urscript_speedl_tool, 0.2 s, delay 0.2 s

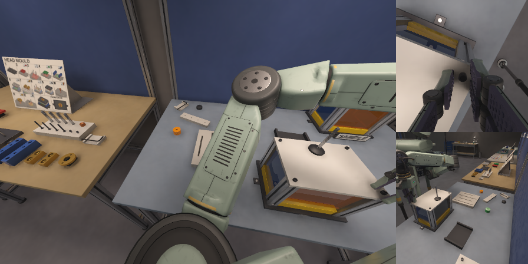R 449 315 125, 0 100 0, 22 0 -97, 19. Base. Camera 501, 0 70 71, 100 0 0

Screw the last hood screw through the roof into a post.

speedl(in_tool([0.003, -0.001, -0.001, 0.00, 0.00, -2.23]), a=5)
rq_move(215)
set_base([0.000, 0.000, 0.00])
